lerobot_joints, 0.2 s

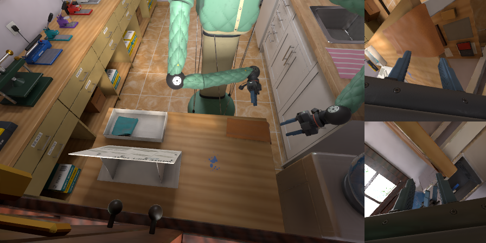R joints 41 8 -107 108 -38 -107 39, 481 206 43, 97 2 -24, -21 53 -82, 40. L joints 64 66 -92 101 118 -49 -29, 676 334 81, -2 -66 -75, 66 55 -51, 52. Torso joints 830. Base. Camera 1157 -110 868, -52 -11 -85, -12 99 -5
{"right_j1.pos": 41.1, "right_j2.pos": 7.6, "right_j3.pos": -107.0, "right_j4.pos": 108.2, "right_j5.pos": -38.2, "right_j6.pos": -107.1, "right_j7.pos": 39.2, "right_grip.pos": 36, "left_j1.pos": 63.6, "left_j2.pos": 66.3, "left_j3.pos": -91.7, "left_j4.pos": 101.2, "left_j5.pos": 118.3, "left_j6.pos": -48.9, "left_j7.pos": -28.8, "left_grip.pos": 47, "t1.pos": 830.3, "forward.pos": 0.0, "left.pos": 0.0, "turn_left.pos": 0.0}

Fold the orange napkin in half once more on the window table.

{"right_j1.pos": 39.0, "right_j2.pos": 6.9, "right_j3.pos": -105.1, "right_j4.pos": 105.7, "right_j5.pos": -40.9, "right_j6.pos": -105.0, "right_j7.pos": 33.4, "right_grip.pos": 39, "left_j1.pos": 60.5, "left_j2.pos": 65.2, "left_j3.pos": -89.7, "left_j4.pos": 96.9, "left_j5.pos": 128.1, "left_j6.pos": -51.3, "left_j7.pos": -32.4, "left_grip.pos": 44, "t1.pos": 829.9, "forward.pos": 0.0, "left.pos": -0.1, "turn_left.pos": 0.0}
